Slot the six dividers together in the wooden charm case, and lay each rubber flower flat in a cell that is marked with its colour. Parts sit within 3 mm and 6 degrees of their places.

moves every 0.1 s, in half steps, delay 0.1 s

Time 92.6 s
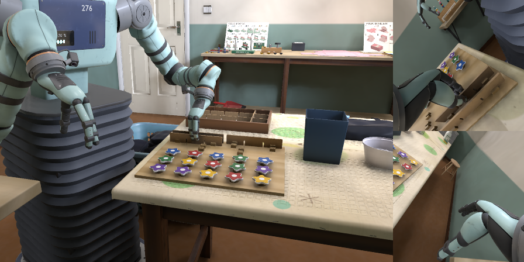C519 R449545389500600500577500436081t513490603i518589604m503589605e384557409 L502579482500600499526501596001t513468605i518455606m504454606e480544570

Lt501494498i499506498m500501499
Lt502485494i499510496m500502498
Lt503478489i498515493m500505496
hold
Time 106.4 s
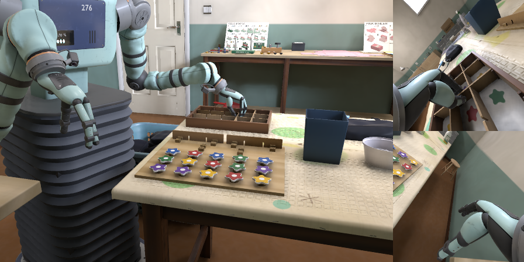C519 R449545390500600500577500436081t513490603i518589604m503589605e384557409 L542579539517598494403518516003t511468604i516453606m503451606e443550572

Lt501504500i501495499
Lm500499500
Li501499500
hold
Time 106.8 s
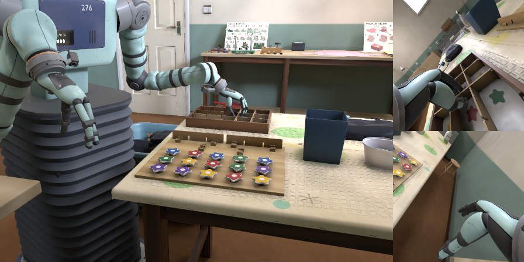C519 R449545390500600500577500436081t513490603i518589604m503589605e384557409 L542579539517598494403518516012t512473604i517448605m503448606e443550572

L500494500
L500488500
L498484501
L498478501
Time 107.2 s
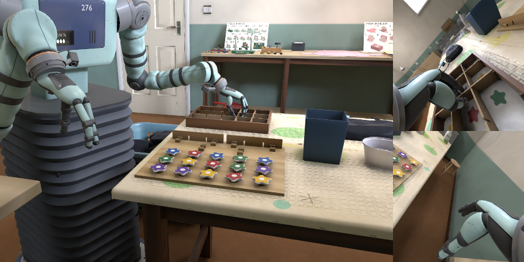C519 R449545390500600500577500436081t513490603i518589604m503589605e384557409 L542578540517598494403518516012t513473604i517448606m503448606e443549572

L497472499
L497478499
hold
L498494501
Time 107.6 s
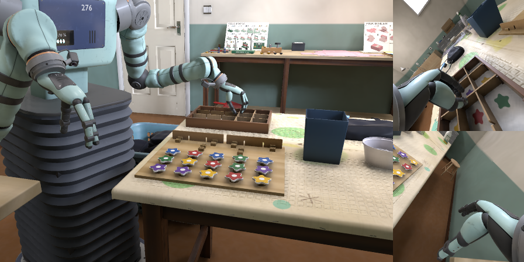C519 R449545390500600500577500436081t513490603i518589604m503589605e384557409 L542574539517598494403518516012t513473604i517448606m503448606e444549573

hold
hold
hold
L499490491500508500500
L500482479502516499500
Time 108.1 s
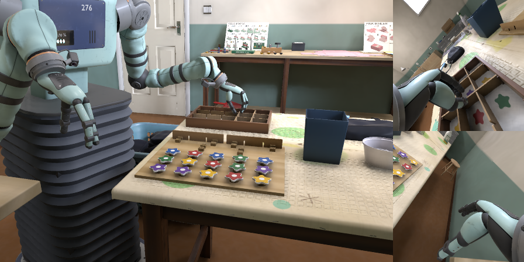C519 R449545390500600500577500436081t513490603i518589604m503589605e384557409 L542574539517598494403518516012t513473604i517448606m503448606e445548574

L499476470503524501500
L501476465503528501500
L502484464503530501500
L501492465503532501500
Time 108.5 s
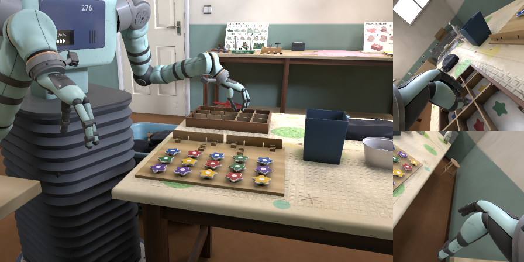C519 R449545390500600500577500436081t513490603i518589604m503589605e384557409 L542570532515599493408517534012t513473604i517448606m503448606e452545579

L500496463504532502500
L502496464504530502500
L502496464501530502500
L501496465501530502500
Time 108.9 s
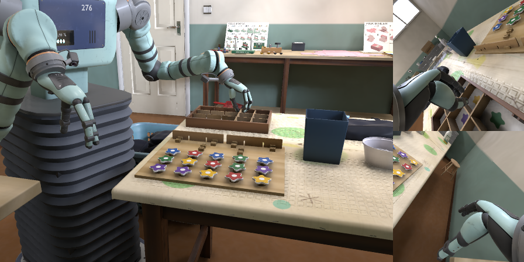C519 R449545390500600500577500436081t513490603i518589604m503589605e384557409 L543569524512599493418514556012t513473604i518448606m503448606e460541582

L501496465503532501500e540488502
L501496465503532501500
L501494465503530501500
L502494467503530501500
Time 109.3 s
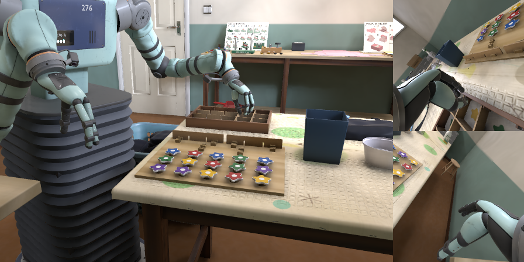C519 R449545390500600500577500436081t513490603i518589604m503589605e384557409 L543569516509599492434512574012t513473604i518448606m503448606e469537583

L501494465503530501500
L501496465504530502500
L502496467504530502500
L501494465503532501500e542494481
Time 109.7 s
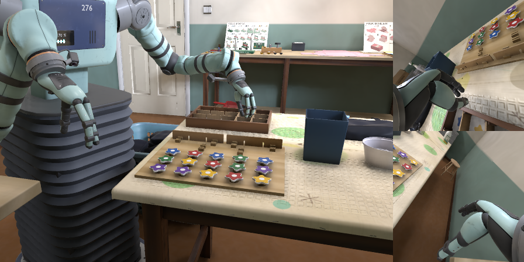C519 R449545390500600500577500436081t513490603i518589604m503589605e384557409 L544569509506600493453509588012t513473604i518448606m503448606e479534581

L501496462503530501500
L501496462503530501500
L500496463504530502500
L500496463504530502500
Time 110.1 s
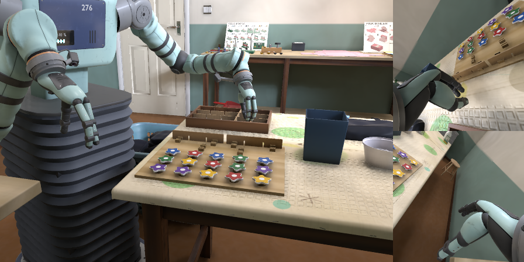C519 R449545390500600500577500436081t513490603i518589604m503589605e384557409 L544569500504600495475506597012t513473604i518448606m503448606e489533576

L501494462503530501500
L501494465503532501500
L499496466503532501500
L500496463503530501500
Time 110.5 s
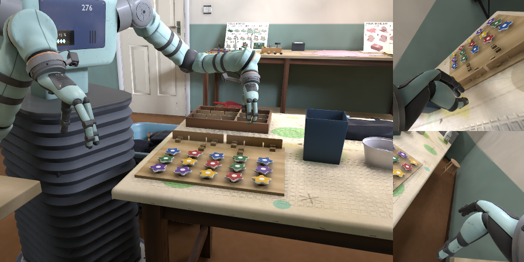C519 R449545390500600500577500436081t513490603i518589604m503589605e384557409 L545569492502600497499503600012t513473604i517448606m503448606e498531569

L500496463503530501500
L502498464503528501500
L502504460503524501500
L500512456503518501500
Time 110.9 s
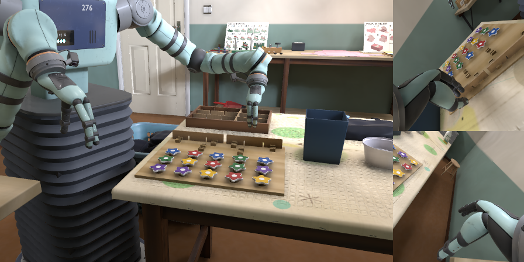C519 R449545390500600500577500436081t513490603i518589604m503589605e384557409 L546570484500600499521501598012t513473604i517448606m503448606e505531559

L499514462
L497512471500502500500
L498504485
hold
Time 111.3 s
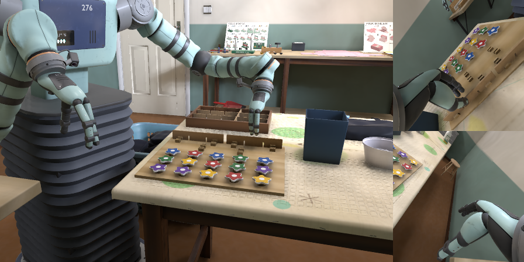C519 R449545389500600500577500436081t513490603i518589604m503589605e384557409 L546573477499600500527500596012t513473604i518448606m503448606e507532553

hold
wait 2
L497500499
L497504499
L500506500
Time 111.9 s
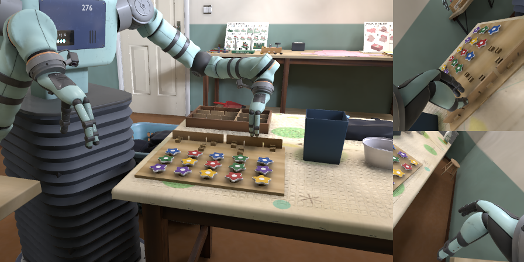C519 R449545390500600500577500436081t513490603i518589604m503589605e384557409 L546574476500600500527501596012t513473604i517448606m503448606e507533553

L500506500
L497506499
L497506499
L498506501
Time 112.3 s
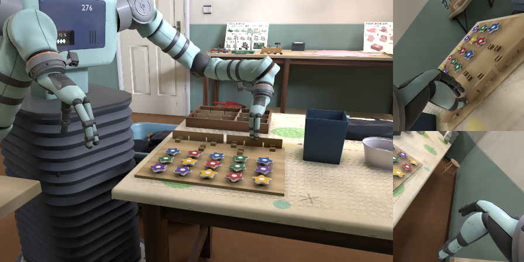C519 R449545390500600500577500436081t513490603i518589604m503589605e384557409 L546576476500600500527501596012t513473604i517448606m503448606e506533552

L498508501
L498508501501498497500e493512492
L498504501
L497500499500500500500
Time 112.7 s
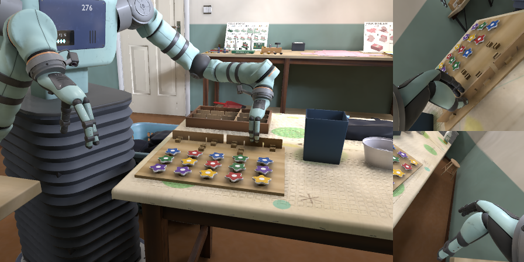C519 R449545390500600500577500436081t513490603i518589604m503589605e384557409 L546578476500600500526500597012t513473604i518448606m503448606e505535552

hold
L498496501
Lt500499500i500502500m500502500
Lt500495500i500506500m500506500
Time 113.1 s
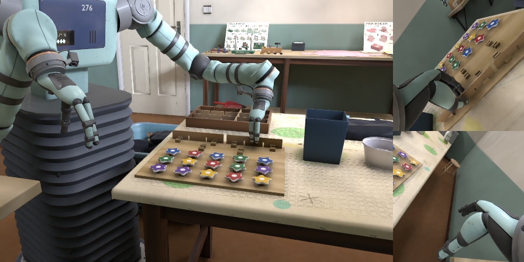C519 R449545390500600500577500436081t513490603i518589604m503589605e384557409 L546578476500600500526500597011t513473604i517448606m503449606e505535551

Li500506500
Lt500496500i500507499m500506499
Lt500496500i500506499m500506499
Lt500498500m500503500
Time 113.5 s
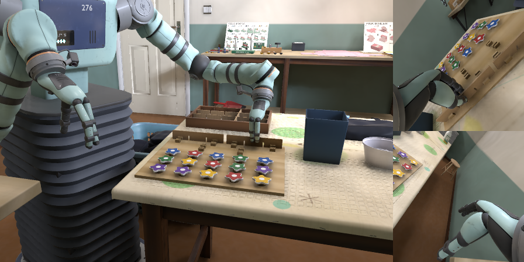C519 R449545390500600500577500436081t513490603i518589604m503589605e384557409 L546578477500600500526500597001t513469605i518455606m503455605e505535551

Lt501491497i500505498m501502499
Lt502483492i499510495m501504497
Lt503479490i499513494m501506496
hold
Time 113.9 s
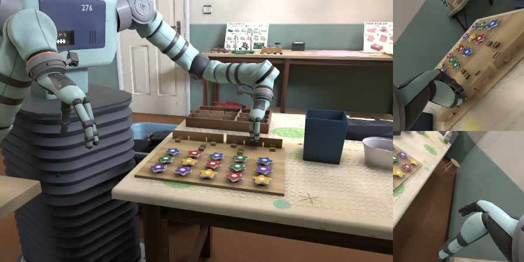C519 R449545390500600500577500436081t513490603i518589604m503589605e384557409 L546578476500600500526500597000t513466604i519456605m504456605e505535551

Li497513494m500507497
Lt501480491
L498494501
L498488501
L497480499
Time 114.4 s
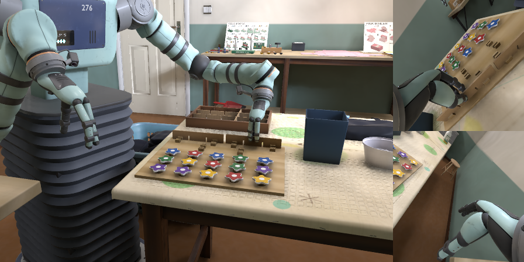C519 R449545389500600500577500436081t513490603i518589604m503589605e384557409 L546578476500600500526500597000t515467604i523458605m504457605e505535552

L497474499i493513494
L498468501
L498464501
L495462507
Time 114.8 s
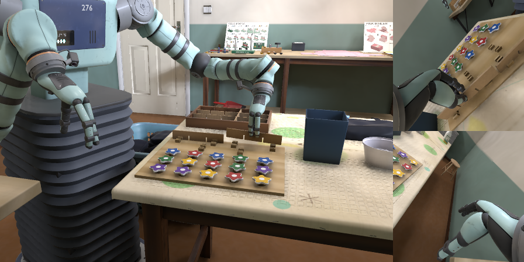C519 R449545390500600500577500436081t513490603i518589604m503589605e384557409 L546572476500600500526500597000t514467604i521458605m504456605e507532553

L490464519500496500500
L487474533500486500500
L486488545498474501500
L487498549497466499500
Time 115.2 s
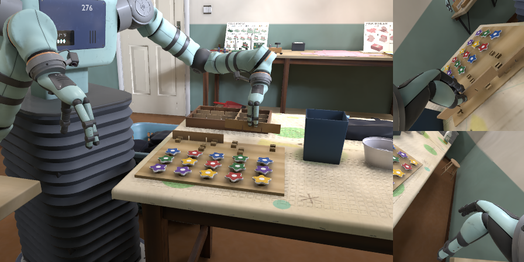C519 R449545389500600500577500436081t513490603i518589604m503589605e384557409 L544567482501600500518500598000t514467604i521458605m504456605e504530562

L485500550497464499500
L486498552499464498500e454504549
L485498550500466500500t503479491i495514493m500507496
L484498548498466501500
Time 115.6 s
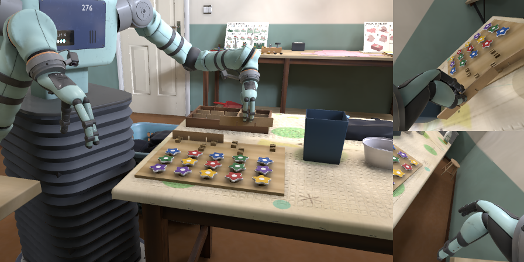C519 R449545390500600500577500436081t513490603i518589604m503589605e384557409 L542567493502600498491502600000t513467604i521458605m504456605e494530574

L484498548499464498500
L485498550499464498500
L484496553497466499500
L484496553499466498500e443506530
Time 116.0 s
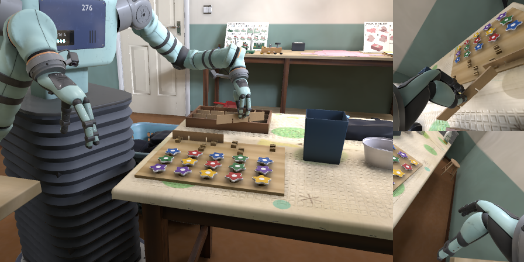C519 R449545390500600500577500436081t513490603i518589604m503589605e384557409 L539567504503600497464503593000t513467604i520458605m503456605e482529584

L484498553500464500500
L485498550498464501500
L486498552499466498500
L484498553499466498500
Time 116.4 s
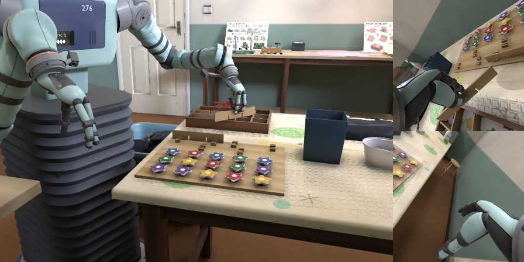C519 R449545390500600500577500436081t513490603i518589604m503589605e384557409 L536567516503600497440505580000t513467604i520458605m503456605e469531589

L484498553499464498500m501508496
L486498552500464500500
L485498550500466500500e443512498
L484498548499466498500
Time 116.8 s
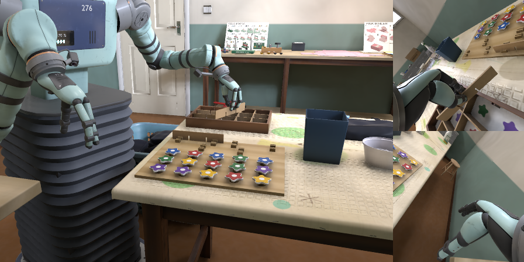C519 R449545390500600500577500436081t513490603i518589604m503589605e384557409 L533567528505600497421506561000t513467604i520458605m503456605e455532591

L484498548499464498500
L484500548500464500500
L482504549500466500500
L484508541499472498500
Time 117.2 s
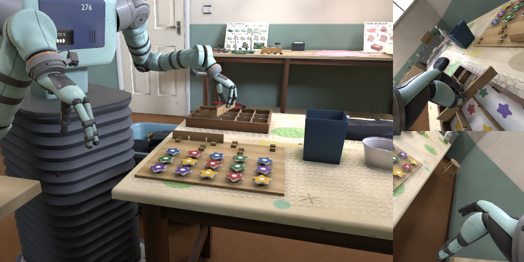C519 R449545390500600500577500436081t513490603i518589604m503589605e383556409 L530568539506600497408507538000t513467604i520458605m503456605e443534589

L489514529499482498500
L493512516502492499500
hold
hold
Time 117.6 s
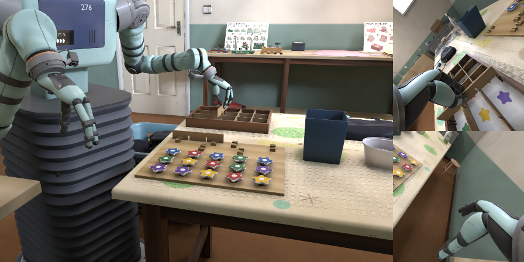C519 R449545390500600500577500436081t513490603i518589604m503589605e383556409 L528570544507600498404508527000t514467604i520458605m503456605e438536587

L500496500500500500500
hold
hold
L497496499501498497500
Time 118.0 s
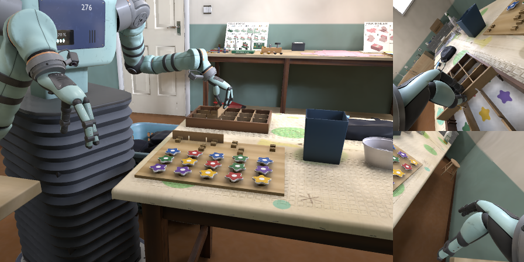C519 R449545390500600500577500436081t513490603i518589604m503589605e383556409 L528570544507600498404507527000t513467604i520458605m503456605e439536587

L497496499502498496500
L497498499502498496500
L499498498501498495500
L498500497502500496500
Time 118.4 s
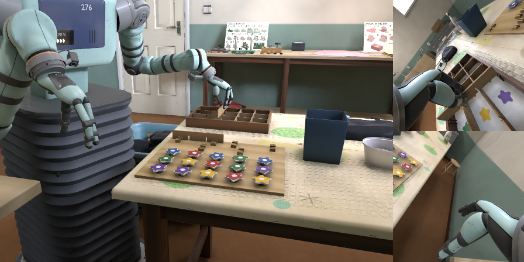C519 R449545390500600500577500436081t513490603i518589604m503589605e383556409 L528570544509600499404509525000t513467604i520458605m503456605e438537586

L496500498503500498500
L497500499505500497500
L497500499
L497500499503496501500
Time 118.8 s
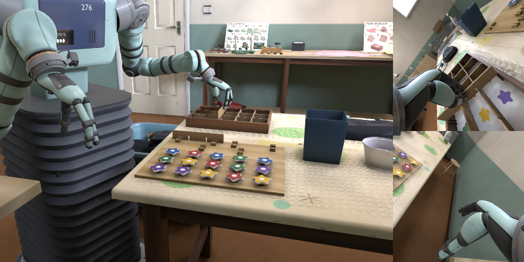C519 R449545390500600500577500436081t513490603i518589604m503589605e383556409 L528571544512599502404511526000t513467604i520458605m503456605e437538584

L497500499503494501500
L500498500502494499500
hold
L497498499t504479490m501509494
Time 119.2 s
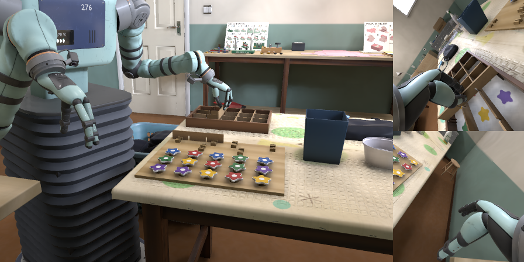C519 R449545390500600500577500436081t513490603i518589604m503589605e383556409 L528572544512599504403510522000t513467604i520458605m503456605e437540583

L497500499500504500500
hold
Lm500507496
hold
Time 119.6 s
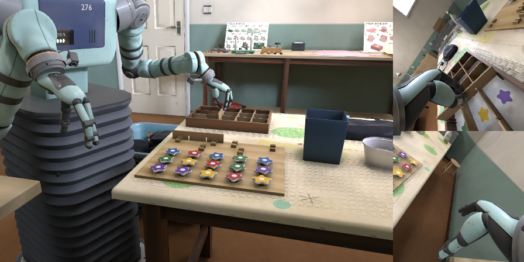C519 R449545390500600500577500436081t513490603i518589604m503589605e383556409 L528572544511599504403510524000t514467604i520458605m504456605e437539583

hold
hold
L497498502496500500500
L497498502492498502500
L498498501494498501500
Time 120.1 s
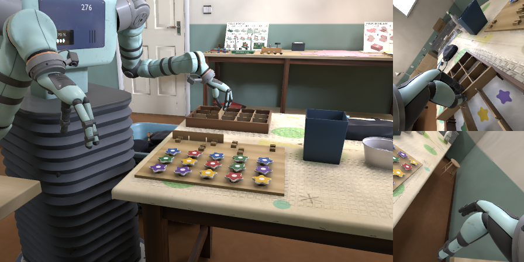C519 R449545390500600500577500436081t513490603i518589604m503589605e383556409 L528572544511599501403510523000t514467604i520458605m503456605e436539584

L498500501496500500500
hold
L499498503498500501500
L499498503498502501500
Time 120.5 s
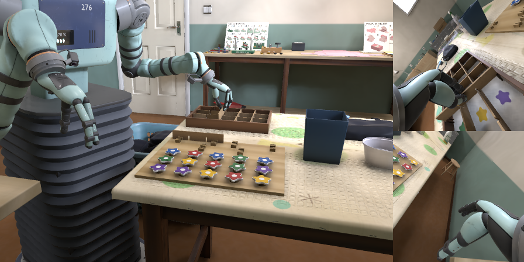C519 R449545390500600500577500436081t513490603i518589604m503589605e383556409 L528573544510599499403510522000t514467604i520458605m503456605e436538584

L500498500
L501498497500502500500
L501498497500504500500
L500496500
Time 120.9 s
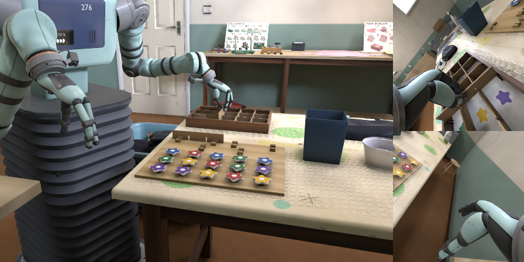C519 R449545390500600500577500436081t513490603i518589604m503589605e383556409 L529573544510600498404510525000t514467604i520458605m503456605e437538585

L500496500499502498500
hold
L497498502500498500500
hold
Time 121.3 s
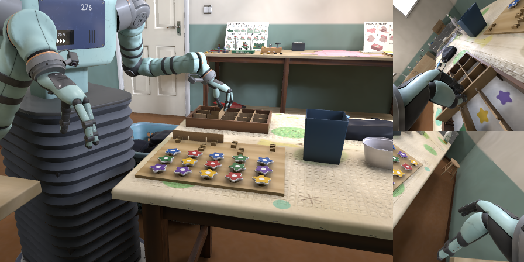C519 R449545390500600500577500436081t513490603i518589604m503589605e383556409 L529573544510599498404510525000t514467604i520457605m503456605e437538585

L497498499498498501500
L497498499
hold
Li496515492m501508496
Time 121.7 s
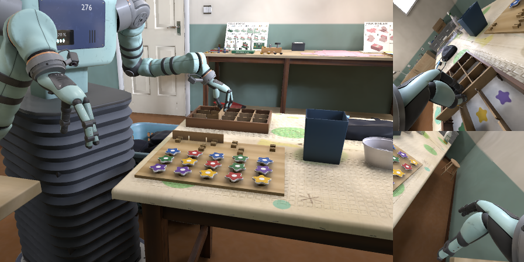C519 R449545390500600500577500436081t513490603i518589604m503589605e383556409 L528573544509600497403510524000t514467604i520457605m503456605e437538585

hold
hold
L498500501499500498500m500507497
L497502502498500497500
L495504503497500495500
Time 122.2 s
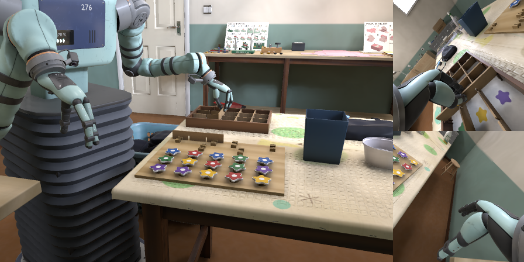C519 R449545390500600500577500436081t513490603i518589604m503589605e383556409 L529573544510599497403511524000t514467604i519457605m504456605e436538584

L495506503497500495500
L497506502498500497500
L498506501
L497508499
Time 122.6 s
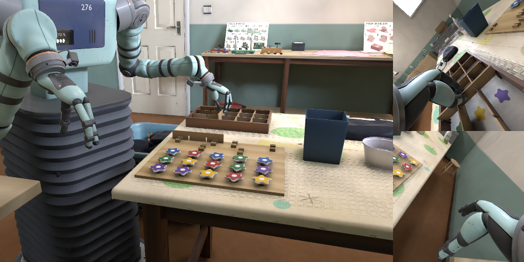C519 R449545390500600500577500436081t513490603i518589604m503589605e383556409 L528575544513599495404514524000t514467604i519457605m504456605e433538583

L497508499
L497508499
L498506501
L498506501
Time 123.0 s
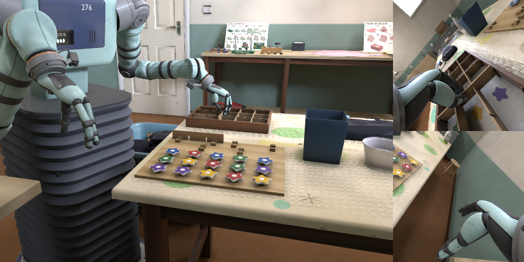C519 R449545390500600500577500436081t513490603i518589604m503589605e383556409 L528578544513599495404514524000t514466604i519457605m504456605e433539583

hold
L497500499
L497502499
L498502501
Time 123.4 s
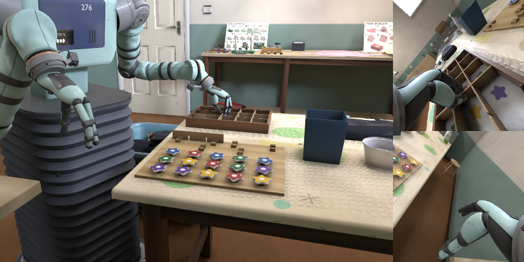C519 R449545390500600500577500436081t513490603i518589604m503589605e383556409 L528579544513599495404514524000t514466604i519457605m504456605e433539582

L498502501
L498504501
L498498501
hold
L498498501t504480491m500508495
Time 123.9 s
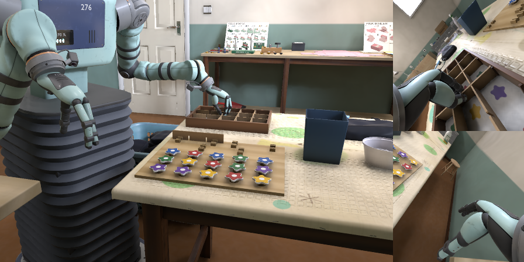C519 R449545389500600500577500436081t513490603i518589604m503589605e383556409 L528579544513599495404514524000t514466604i519457605m504456605e433539582

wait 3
Lt502488495i498509496m499505498
Lt500498500i500502500m500501500
Lt500501500i500499500m500499500
Lt500501500i500499500m501499500
Lt500502499i500498499m500498499
Lt500502499i500498499m500498499
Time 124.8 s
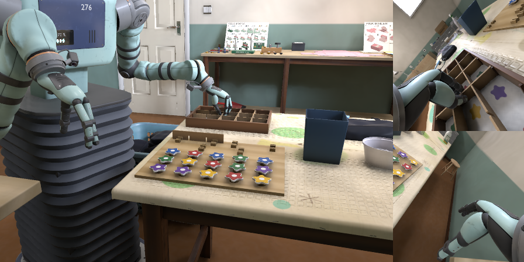C519 R449545390500600500577500436081t513490603i518589604m503589605e383556409 L528579544513599495404514524001t514468604i519455606m505454606e433539582

Lt500505500i500494499m500495500
Lt499504501i499494500m499496500
Lt499502501
hold
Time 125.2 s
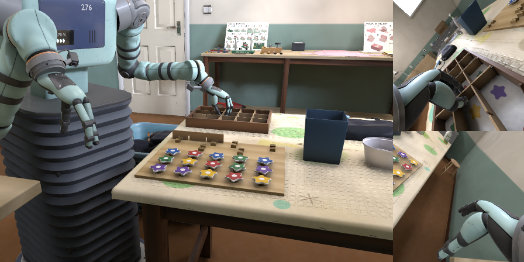C519 R449545390500600500577500436081t513490603i518589604m503589605e383556409 L528579544513599495404514524011t513473604i519449605m504450605e433539582

L497496499m500499500
L497494499
L500490500
L500486500
L498480501
